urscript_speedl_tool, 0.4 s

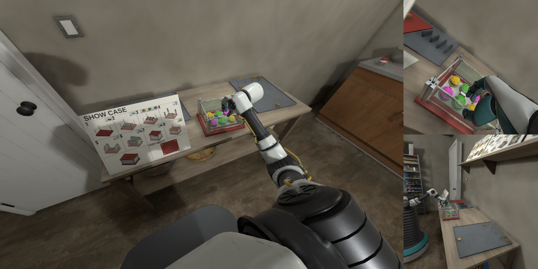R 143 482 581, -3 100 8, -34 -9 94, 25, tips 15 27 125, 24 67 125, 7 67 125, -10 41 65, -21 40 59. Base. Camera 637, 1 76 65, 100 -1 0

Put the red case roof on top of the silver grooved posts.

speedl(in_tool([0.123, 0.004, -0.118, -0.01, 0.00, 0.06]), a=5)
rq_move(160)
set_thumb([0.000, 0.000, 0.000])
set_index([0.000, 0.000, 0.000])
set_middle([0.000, 0.000, 0.000])
set_ring([0.000, 0.000, 0.000])
set_little([0.000, 0.000, 0.000])
set_base([0.000, 0.000, 0.000])
